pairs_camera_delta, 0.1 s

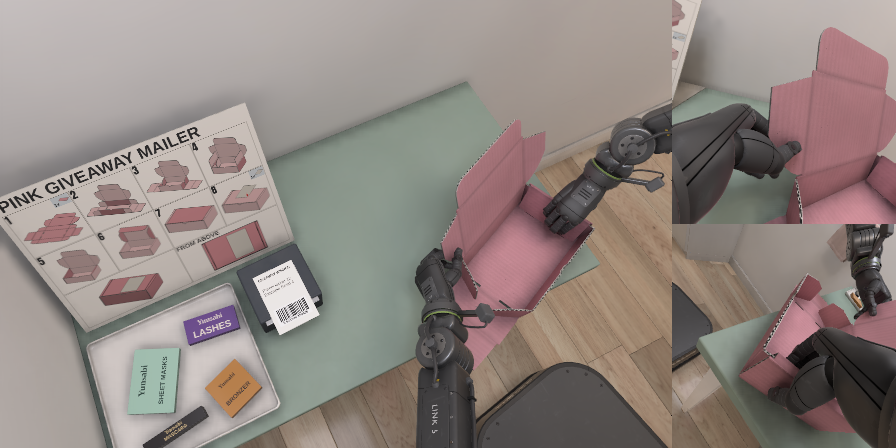R 446 0 1013, 3 39 92, -71 66 -25, 15, tips 12 26 104, 15 52 105, 4 54 105, -11 54 102, -23 51 92. L 212 59 922, 61 -36 71, 67 72 -20, 0, tips 26 -44 100, 18 -49 107, 4 -42 104, -10 -34 99, -23 -40 92. Base. Camera 1738, 0 -41 -91

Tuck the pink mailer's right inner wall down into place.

R: position x=-1 y=+0 z=+1 rotation rx=+0.0 ry=+0.1 rz=+0.4 grip=-15 thumb thumb_x=+6 thumb_y=+36 thumb_z=-20 index index_x=+2 index_y=-21 index_z=-10 middle middle_x=+0 middle_y=-12 middle_z=-5 ring ring_x=+1 ring_y=-6 ring_z=-2 little little_x=+1 little_y=-2 little_z=+0 | L: position x=+2 y=+1 z=+1 rotation rx=-0.5 ry=+0.3 rz=-0.7 thumb thumb_x=+1 thumb_y=+0 thumb_z=+0 index index_x=+0 index_y=+1 index_z=+0 middle middle_x=+0 middle_y=+1 middle_z=+0 ring ring_x=+0 ring_y=+0 ring_z=+0 little little_x=+0 little_y=-1 little_z=+0 | base forward=+0 left=+0 turn_left=+0.0
